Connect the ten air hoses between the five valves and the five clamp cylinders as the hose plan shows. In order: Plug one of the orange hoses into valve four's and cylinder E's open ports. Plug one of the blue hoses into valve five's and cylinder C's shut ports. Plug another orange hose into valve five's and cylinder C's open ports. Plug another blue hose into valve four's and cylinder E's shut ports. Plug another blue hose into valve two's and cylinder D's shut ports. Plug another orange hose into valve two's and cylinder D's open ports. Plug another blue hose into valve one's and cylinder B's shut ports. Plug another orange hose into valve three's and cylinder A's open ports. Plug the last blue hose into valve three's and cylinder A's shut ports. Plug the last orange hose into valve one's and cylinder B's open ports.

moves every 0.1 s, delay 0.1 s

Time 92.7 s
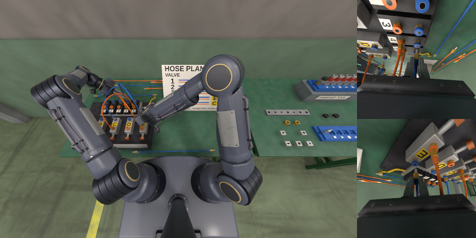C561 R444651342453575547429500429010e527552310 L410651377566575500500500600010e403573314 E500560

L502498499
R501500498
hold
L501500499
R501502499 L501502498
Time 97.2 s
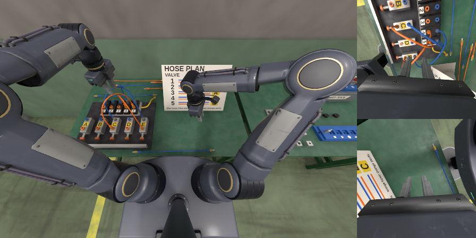C561 R528636328530595489465500406024e572546302 L421607348499600500523500597024e423533271 E500560

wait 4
R499499499
hold
hold
R501500499
hold
B499501500
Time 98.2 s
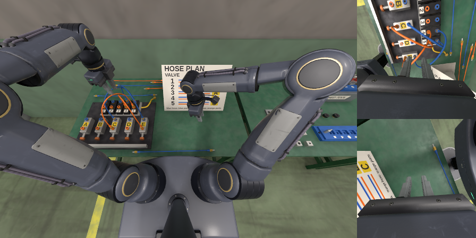C561 R528636328530595489465500406024e572546302 L421607348499600500523500597024e423533271 E500560

B495508500
B487519500
B479532500
B473542501
B468549501
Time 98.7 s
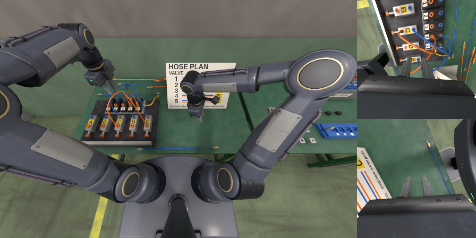C561 R528636328530595489465500406024e574545302 L420606348499600500523500597024e425533272 E500560

B466551501
B467549501
B472542501
B478533500
L503499501 B486522500
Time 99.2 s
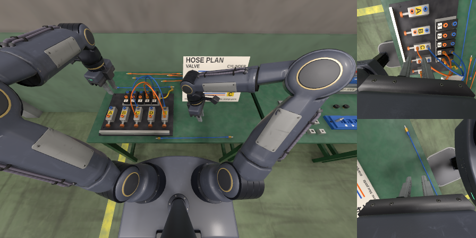C561 R529636329531595489465500406024e575546303 L421607349500600500523500597024e426533273 E500560

hold
hold
hold
hold
hold
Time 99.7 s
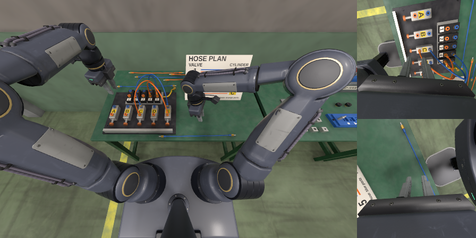C561 R528636328530595489465500406024e572546301 L421607349499600500523500597024e423533271 E500560

hold
hold
R502500499500500500518 L501500499500500500536
R506503498499499498500 L504504496500501501500
R513507497498497496500 L507509492501503503500
